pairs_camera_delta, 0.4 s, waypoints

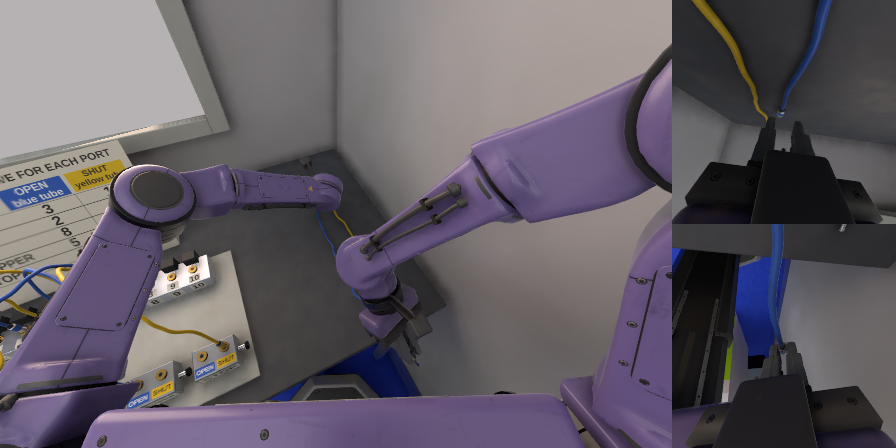R 133 231 456, 41 84 34, 75 -53 40, 11. L -73 -97 791, -22 -12 97, -95 25 -19, 24. Base. Camera 1486, 0 -60 -80

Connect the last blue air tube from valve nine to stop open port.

R: position x=+0 y=+0 z=+0 grip=-11 | L: position x=-8 y=-11 z=+50 | base forward=+0 left=+0 turn_left=+0.0
